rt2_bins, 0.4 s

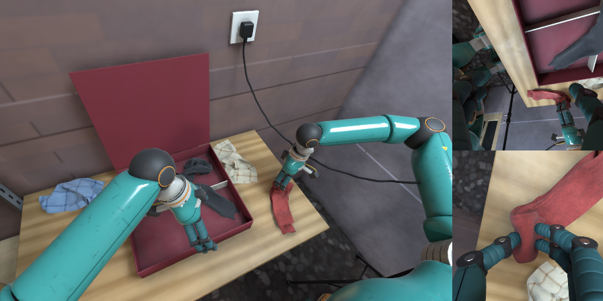R 504 -147 788, -1 4 -100, -40 92 4, 17, tips 0 -17 145, 12 17 146, -12 17 146. L 425 190 931, -12 -36 -93, 95 -30 0, 110, tips 0 64 146, 12 -63 147, -12 -63 147. Base. Camera 224 278 1447, 56 -34 -75, -43 -90 8

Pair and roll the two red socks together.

0 128 128 128 132 129 128 255 128 133 127 128 124 127 128 124 127 128 128 128 128 128 128 33 128 128 128 128 128 128 128 128 128 128 128 128
